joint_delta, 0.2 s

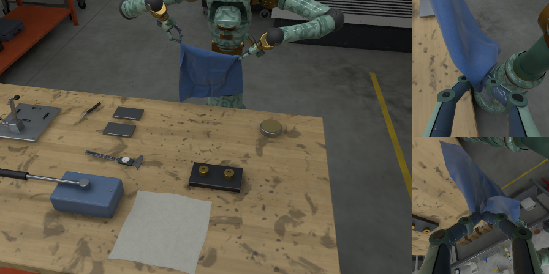R joints 39 68 -23 131 108 -92 -93, 266 -166 1192, -7 49 -87, -86 41 30, 0, tips 0 -4 95, 0 6 95. L joints 62 70 -78 135 110 -52 36, 232 75 1122, -19 -72 -67, -97 25 0, 0, tips 0 4 97, 0 -5 99. Torso joints 548. Camera 1512 157 1829, -73 -13 -67, -17 99 0

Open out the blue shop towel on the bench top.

R514515478502507518742500t500511494i500483491 Lt500484490i500526483
